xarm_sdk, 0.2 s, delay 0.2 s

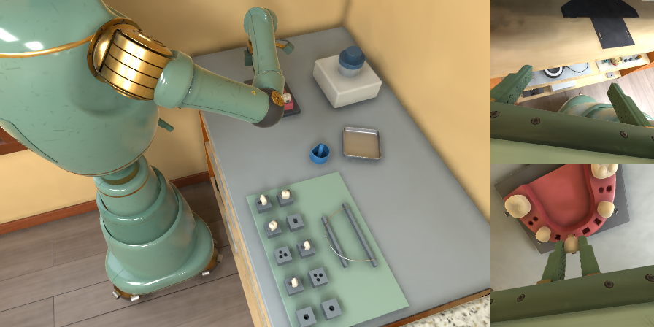R 460 -185 960, -2 -1 -100, -67 -74 2, 20. L 267 32 804, 32 -69 -65, -86 -50 11, 110. Base. Camera -229 -713 1787, 42 36 -83, 64 -77 -1
right.set_servo_cartesian([460.3, -185.3, 959.6, 178.8, 0.3, -42.4])
right.set_gripper_position(151)
left.set_servo_cartesian([267.3, 32.2, 803.6, 170.5, -48.7, -52.3])
left.set_gripper_position(850)
base.move(0.0, 0.0, 0.0)

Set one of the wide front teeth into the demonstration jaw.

right.set_servo_cartesian([460.8, -185.0, 944.7, 178.8, -0.1, -42.4])
right.set_gripper_position(3)
